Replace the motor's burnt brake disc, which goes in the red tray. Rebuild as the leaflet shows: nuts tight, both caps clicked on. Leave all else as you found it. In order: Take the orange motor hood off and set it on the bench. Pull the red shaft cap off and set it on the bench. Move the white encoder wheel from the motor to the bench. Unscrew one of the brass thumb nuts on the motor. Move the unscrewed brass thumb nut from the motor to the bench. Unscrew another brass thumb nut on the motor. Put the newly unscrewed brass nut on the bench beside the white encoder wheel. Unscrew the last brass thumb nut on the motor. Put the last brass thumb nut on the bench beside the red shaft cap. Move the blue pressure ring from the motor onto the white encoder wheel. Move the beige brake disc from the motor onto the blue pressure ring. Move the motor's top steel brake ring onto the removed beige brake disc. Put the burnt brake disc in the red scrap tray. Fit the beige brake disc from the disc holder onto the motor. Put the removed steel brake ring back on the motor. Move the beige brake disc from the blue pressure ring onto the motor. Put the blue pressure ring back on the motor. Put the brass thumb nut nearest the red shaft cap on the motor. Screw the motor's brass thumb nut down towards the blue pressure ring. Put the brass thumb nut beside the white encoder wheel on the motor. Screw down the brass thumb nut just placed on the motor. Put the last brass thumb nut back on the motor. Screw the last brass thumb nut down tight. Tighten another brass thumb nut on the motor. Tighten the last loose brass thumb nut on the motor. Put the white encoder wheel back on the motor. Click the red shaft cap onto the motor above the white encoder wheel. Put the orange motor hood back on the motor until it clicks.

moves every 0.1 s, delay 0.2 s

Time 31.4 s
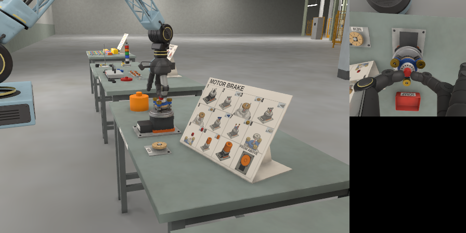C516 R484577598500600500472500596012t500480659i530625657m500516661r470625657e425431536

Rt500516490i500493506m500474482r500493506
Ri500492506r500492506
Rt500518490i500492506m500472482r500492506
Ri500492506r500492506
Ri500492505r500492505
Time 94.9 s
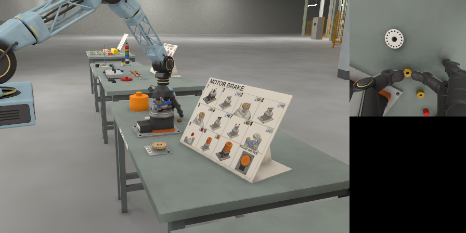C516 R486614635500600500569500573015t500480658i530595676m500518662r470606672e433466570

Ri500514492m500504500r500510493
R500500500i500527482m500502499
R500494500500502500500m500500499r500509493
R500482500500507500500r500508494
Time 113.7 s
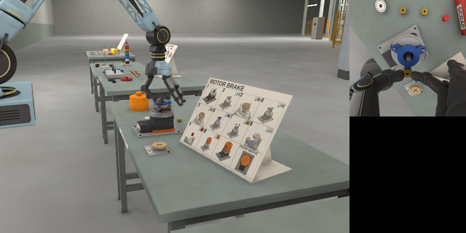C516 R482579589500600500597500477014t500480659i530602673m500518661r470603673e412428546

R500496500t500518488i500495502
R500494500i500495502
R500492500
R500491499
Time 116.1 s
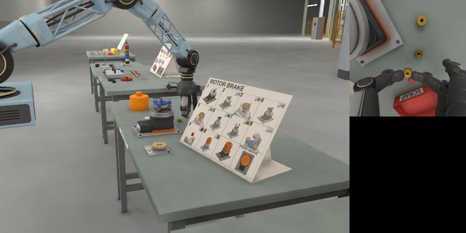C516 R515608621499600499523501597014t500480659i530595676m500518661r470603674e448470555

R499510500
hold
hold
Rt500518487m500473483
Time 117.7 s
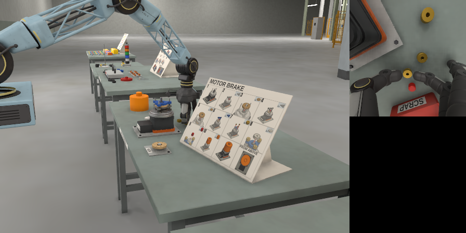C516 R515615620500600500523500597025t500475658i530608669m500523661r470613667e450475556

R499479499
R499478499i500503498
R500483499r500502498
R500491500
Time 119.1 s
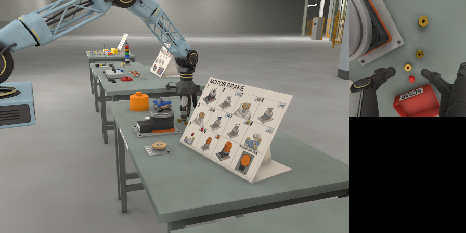C516 R514606620500600500523500597082t500448677i530625657m500554679r470622659e448469554

hold
hold
R499488498500498500500t500501500m500498500r500502498
R497476495500495500500t500505500m500494500
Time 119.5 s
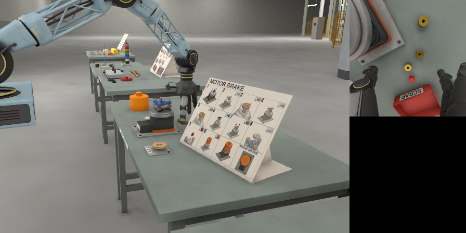C516 R514606620500600500523500597152t500408676i530625657m500590678r470622659e448469554

R495467492500493500500t500509500m500491500
R492468489500492501500t500510499m500490499r500503497
R491470487500491501500t500510499m500490499
R490472484500490500500t500508499m500490499
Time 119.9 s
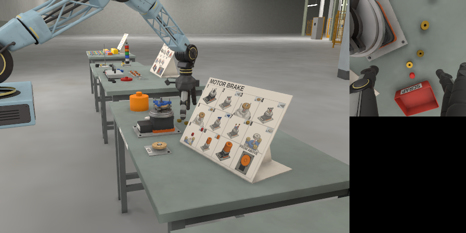C516 R513598618500600500517500599148t500413677i530625657m500584679r470621660e446463551

R488473484500489500500t500507500m500490500
R486474484500489501500t500506500m500489500
R485475483499490501500t500507500m500489501
R483476483499489501500t500507499m500489500
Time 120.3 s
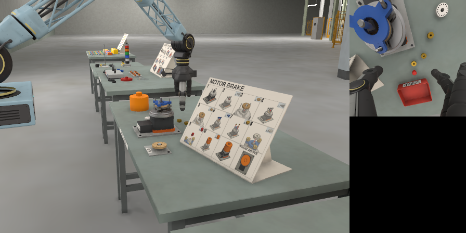C516 R509586613501600500503500600124t500424676i530625657m500571678r470621661e442452544

R481477484500489500500t500508499m500489500
R479479484500490500500t500508500m500488500
R477481484499491501500t500508500m500488500
R475483485499491501500t500509500m500495500
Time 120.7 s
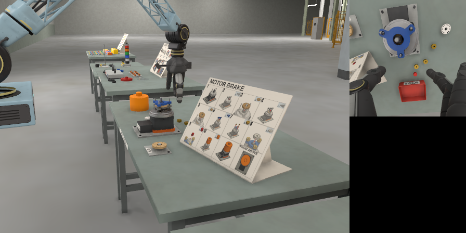C516 R502577606500600500487500599103t500432676i530625657m500558678r470621661e437442536

R472487487500492501500t500509500m500495500
R471491489500494501500t500510500m500496500
R478501492t500509500
R486509496499499500500t500509500
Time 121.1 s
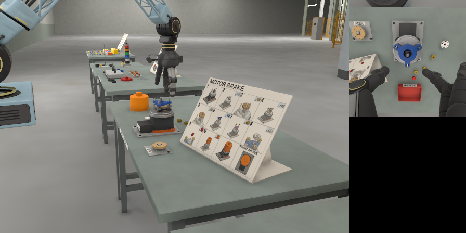C516 R490569600500600500473500596082t500442676i530625657m500548678r470621661e428431528

R493510499t500503500m500494500
R497504500t500511499i500497503m500480497r500501499
R499500499500500501500t500502500i500500499m500501500r500504496
Rt500502500i500500499
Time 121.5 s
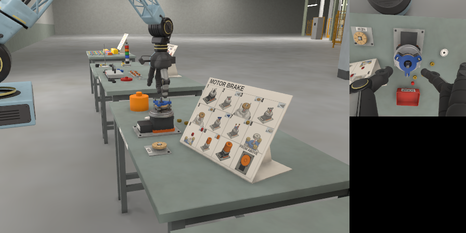C516 R485571598501600500472501596071t500450676i530625657m500544678r470621661e426430529

Ri500502498m500511501
hold
R500502500
R501512500
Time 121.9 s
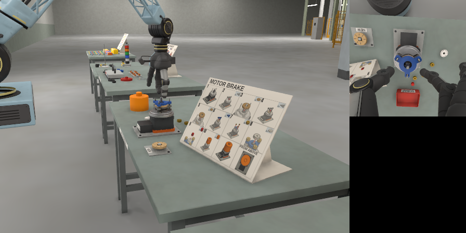C516 R485571598500600500471500596066t500453676i530624657m500543678r470620661e427430529

R501522500
R501527500
R500523499
R499514499
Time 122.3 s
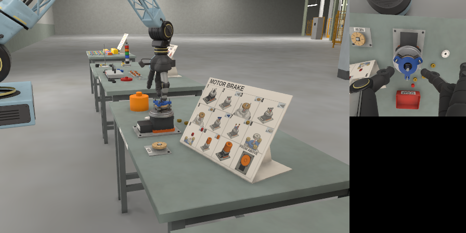C516 R485576598499600499472500596068t500453676i530625657m500544678r470620661e429432530

hold
hold
hold
Rt500502500m500498500
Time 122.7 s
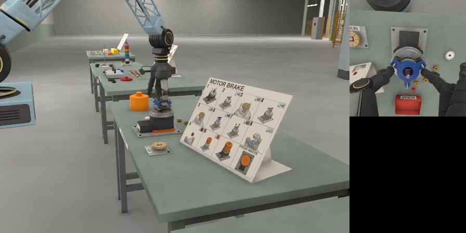C516 R485583598500600499472500596068t500453676i530625657m500544678r470620661e431435532

R500501500t500505500m500495500
hold
Rt500505500m500495500
Rt500505500m500495500
Rt500505500m500495500
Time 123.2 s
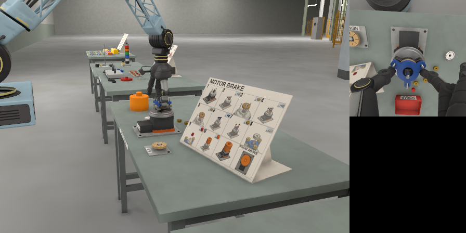C516 R485583598500600499472500596060t500457676i530625657m500540678r470620661e431435532

Rt500505500m500495500
Rt500504499i500499501m500494499r500504496
Rt500511498i500494506m500483496r500501499
Rt500518495i500493506m500472491r500497502
Rt500519495i500493506m500470491r500495504
R500497500t500521495i500492506m500470491r500494504
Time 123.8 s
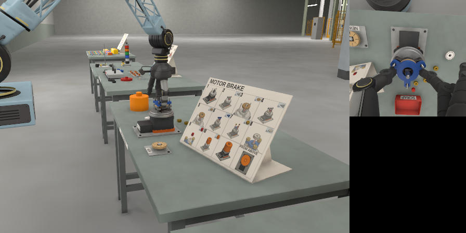C516 R485583598500600500472500596052t500461676i530622659m500537678r470618663e431435532

R500488500t500520495i500492506r500496503
R499477500i500492506m500470491
R499472499i500492505r500500499
R500474499i500492505
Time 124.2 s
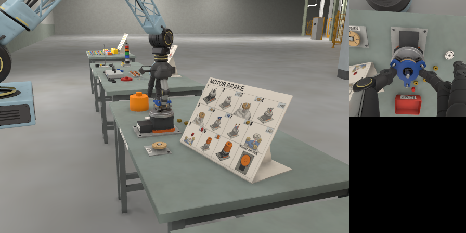C516 R485581598500600499472500596051t500462676i530614666m500536678r470608670e431434531

R500484499
Ri500494503r500503498
hold
hold
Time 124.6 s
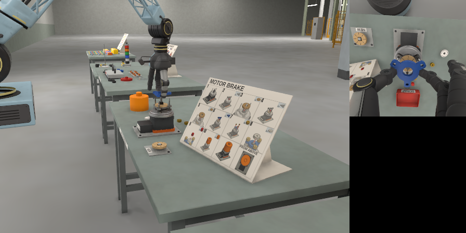C516 R485571598500600500471500596051t500462676i530605672m500536678r470603673e427430528

R495493512i500496502
R489488526
R482492544i500496502r500503498
R477503555
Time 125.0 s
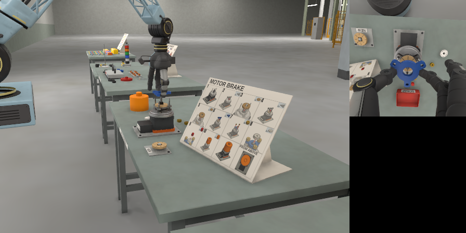C516 R483570601500600500472500596051t500462676i530599675m500536678r470605672e425430530

R475516559
R475527557
R478540551
R481550544
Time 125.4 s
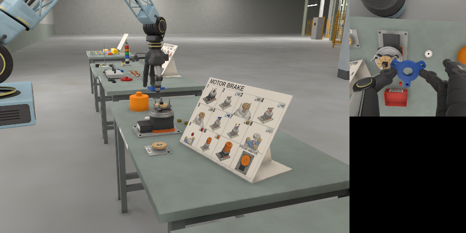C516 R475572623499600499472501596051t500462676i530596676m500536678r470605672e426437545

R486559534
R490561524
R495555512
R498545504
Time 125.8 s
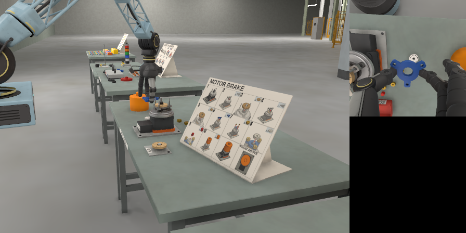C516 R468590638499600498472501596051t500462676i530596676m500536678r470605672e428449558

R499531500
R500519500
R500509500
hold
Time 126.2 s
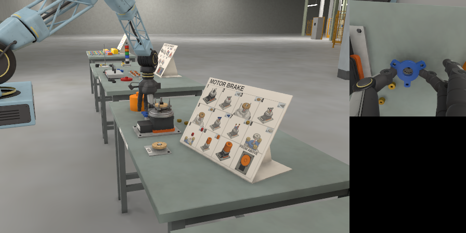C516 R466610642499600499472501596051t500462676i530596676m500536678r470605672e432460566

hold
hold
hold
Rt500515497i500499500m500477494
Rt500505499m500492499r500501499
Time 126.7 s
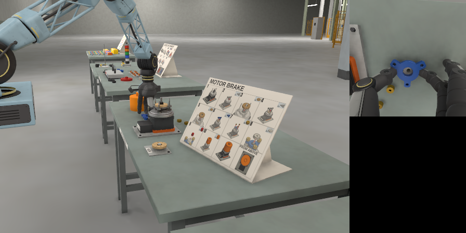C516 R466612642500600499472500596051t500462676i530596676m500536678r470605672e432462567

Rt500499500i500501500m500500501r500501500
Ri500501500m500501500r500501500
Rt500499500
Rt500499500m500500499
Rt500497500i500502499m500502499r500501499
